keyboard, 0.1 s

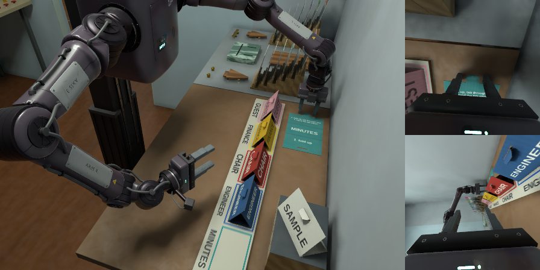R 22 624 611, 76 0 65, 0 100 0, 56. L 446 770 1023, 0 100 0, 95 0 -33, 48. Base. Camera 783, 0 66 75, 100 0 0

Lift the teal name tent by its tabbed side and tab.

L> a1 s4
